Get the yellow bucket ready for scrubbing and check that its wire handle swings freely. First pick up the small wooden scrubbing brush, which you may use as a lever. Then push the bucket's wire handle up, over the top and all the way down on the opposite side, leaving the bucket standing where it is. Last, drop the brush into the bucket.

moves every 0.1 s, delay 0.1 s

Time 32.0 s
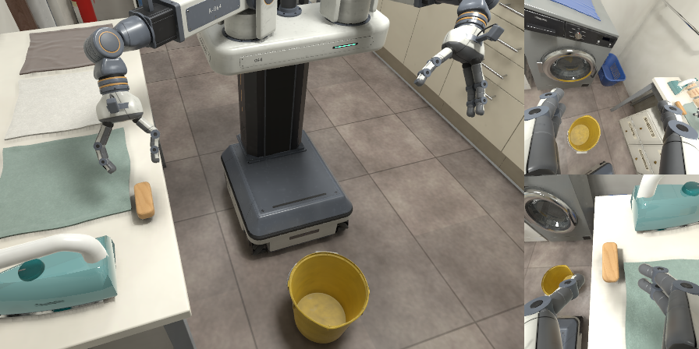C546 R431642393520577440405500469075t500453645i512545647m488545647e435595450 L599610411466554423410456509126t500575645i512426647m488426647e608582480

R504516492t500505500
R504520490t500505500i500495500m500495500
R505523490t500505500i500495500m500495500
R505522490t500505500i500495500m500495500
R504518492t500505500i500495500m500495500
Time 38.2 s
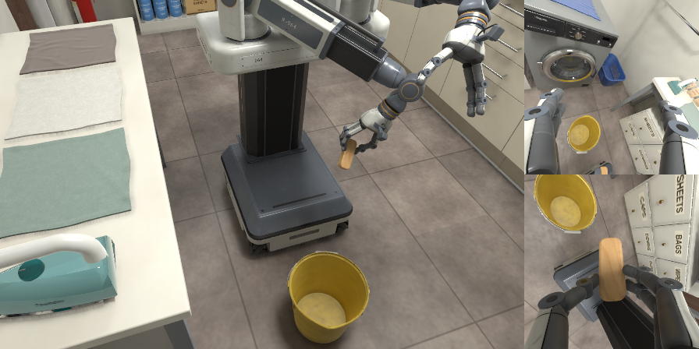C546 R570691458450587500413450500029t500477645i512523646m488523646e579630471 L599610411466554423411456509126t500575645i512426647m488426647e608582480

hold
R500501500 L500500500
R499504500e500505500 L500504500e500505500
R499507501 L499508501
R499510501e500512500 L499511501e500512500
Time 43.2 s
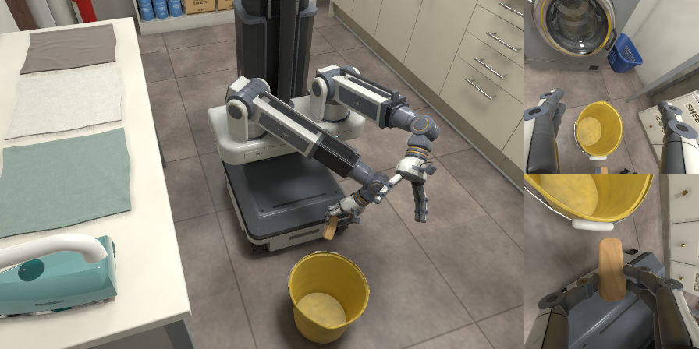C546 R570785458450587501413450501029t500477645i512523646m488523646e580724471 L599705412466554423411456509126t500575645i512426647m488426647e608677480

hold
hold
R500508501
R500518502
R500527503500499500500
R501533503
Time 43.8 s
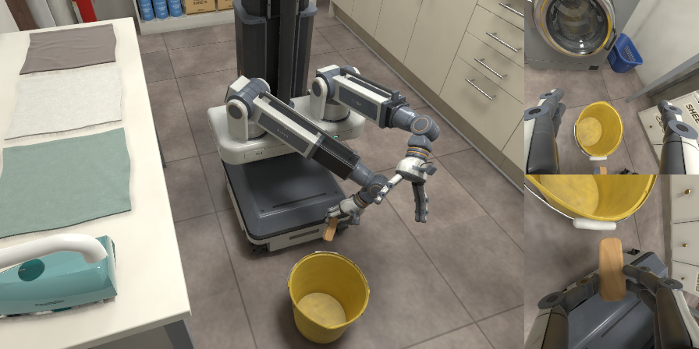C546 R570791459450587501413450501029t500477645i512523646m488523646e580730471 L599705411466554423411456509126t500575645i512426647m488426647e609677480

R501535503
R501535503
R501532499
R501528495
R499518488
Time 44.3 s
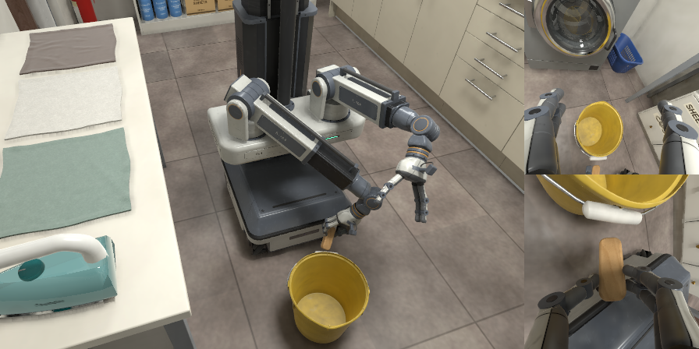C546 R570809459450586500414450500029t500477645i512523646m488523646e582745470 L599705411466554423410456509126t500575645i512426647m488426647e608677480

R498506483
R498494483t500531485i500473488
R499486487
R499481494
R499478499
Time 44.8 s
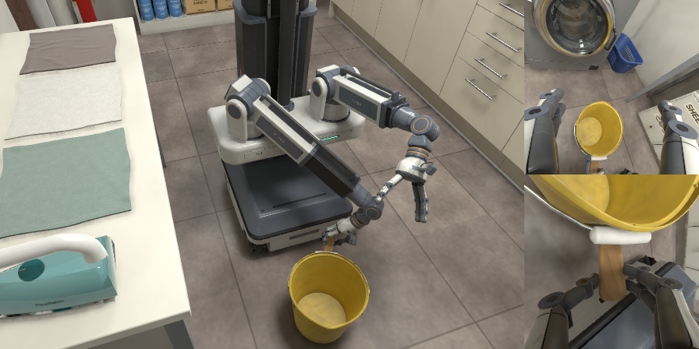C546 R570809452450587500413450500029t500477645i512523646m488523646e581743464 L599705411466554423411456509126t500575645i512426647m488426647e609677480

R500477501
R500475500
R500475498
R499474496
R499473494499499500500
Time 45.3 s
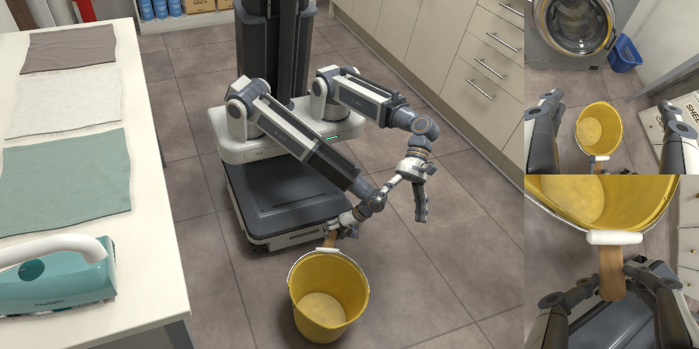C546 R570797452450587500413450500029t500477645i512523646m488523646e580733464 L599705411466554423411456509126t500575645i512426647m488426647e609677480

R499472491498498500500
R498472490496495500500
R497471490493493499500
R496471489491490498500
R495472486490488498500
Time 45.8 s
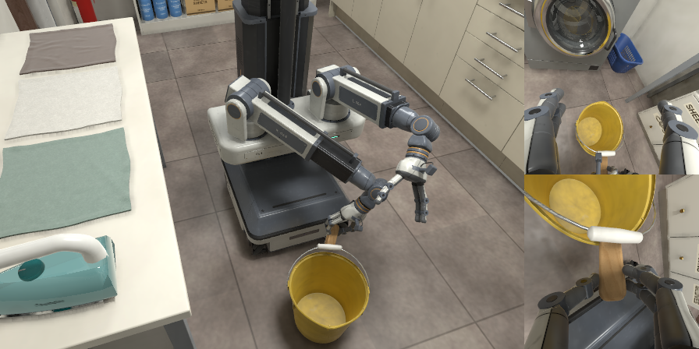C546 R569782447452587490413451497029t500477645i512523646m488523646e577720467 L599705411466554423411456509126t500575645i512426647m488426647e609677480

R493474482489487498500
R492477478488487497500
R490480473488487497500
R488483469488487497500
R487488467488487497500
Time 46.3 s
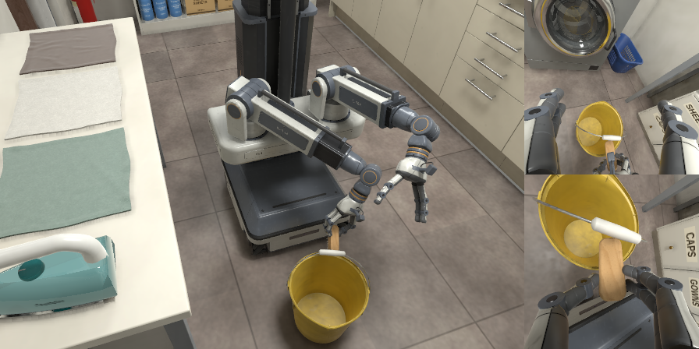C546 R565771434462585463412454486029t500477645i512523646m488523646e567713471 L599705411466554423411456509126t500575645i512426647m488426647e609677480

R487492465488487497500
R488497464489488498500
R489501463491490498500
R492505463494494499500
R494507464497497499500
